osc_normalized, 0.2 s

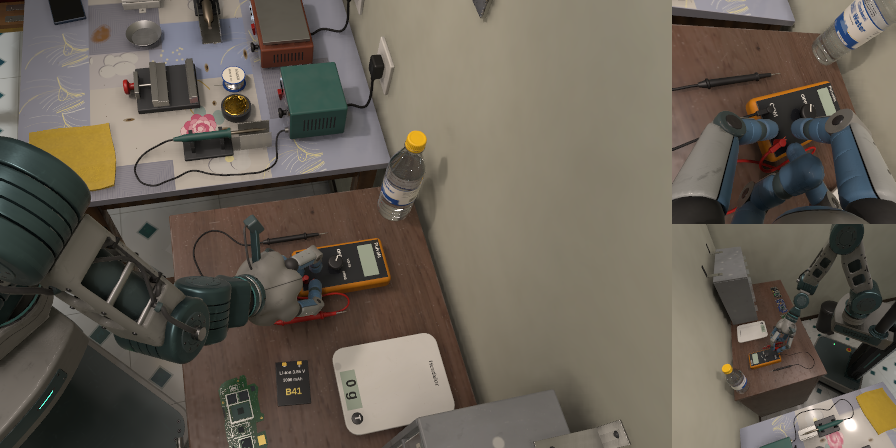R 364 457 54, 16 68 -72, 97 -23 0, 20, tips 0 -22 157, 24 0 156, 0 17 158, 23 0 98. Camera 544 138 923, -20 44 -88, 83 54 8

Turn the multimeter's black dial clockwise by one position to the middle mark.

[0.000, 0.000, 0.000, 0.000, 0.000, 0.000, 0.70, 0.000, 0.000, 0.000, 0.019, 0.000, 0.009, 0.000, 0.019, 0.000, 0.000, 0.000, 0.000]
